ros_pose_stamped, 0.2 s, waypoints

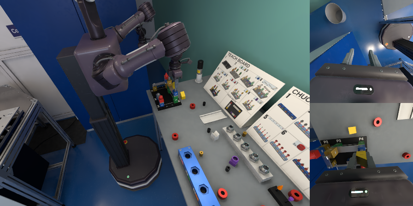R 424 -54 161, -1 0 -100, 3 -100 0, 27. L 323 533 142, -1 0 -100, -43 -90 0, 46. Base. Camera 180 -795 707, 10 74 -66, 97 -22 -11
right_pose: {position: {x: 0.4240, y: -0.0543, z: 0.1608}, orientation: {x: -1.000, y: -0.013, z: 0.005, w: 0.000}}
right_gripper: {position: 0.0269}
left_pose: {position: {x: 0.3225, y: 0.5335, z: 0.1422}, orientation: {x: 0.975, y: -0.222, z: -0.005, w: 0.001}}
left_gripper: {position: 0.0456}
base: {forward: 0.0000, left: 0.0000, turn_left: 0.000}

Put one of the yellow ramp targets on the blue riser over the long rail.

right_pose: {position: {x: 0.4235, y: -0.0562, z: 0.1608}, orientation: {x: -1.000, y: -0.010, z: 0.004, w: 0.003}}
right_gripper: {position: 0.0000}
left_pose: {position: {x: 0.3227, y: 0.5335, z: 0.1419}, orientation: {x: 0.974, y: -0.226, z: -0.007, w: 0.000}}
base: {forward: 0.0001, left: -0.0002, turn_left: 0.000}
